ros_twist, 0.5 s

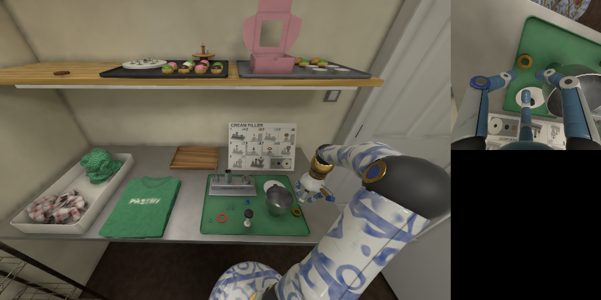R 401 -277 123, 0 4 -100, 38 92 4, 37, tips 0 -26 146, 23 13 147, -23 13 146. Base. Camera 26 137 721, 79 -13 -60, -16 -99 0

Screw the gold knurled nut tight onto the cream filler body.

twist: {linear: {x: 0.000, y: -0.001, z: -0.134}, angular: {x: 0.01, y: 0.00, z: -0.01}}
gripper: {position: 0.058}
thumb: {thumb_x: 0.000, thumb_y: -0.020, thumb_z: 0.000}
index: {index_x: 0.019, index_y: 0.009, index_z: 0.000}
middle: {middle_x: -0.018, middle_y: 0.011, middle_z: 0.000}
cmd_vel: {linear: {x: 0.000, y: 0.000}, angular: {z: 0.000}}
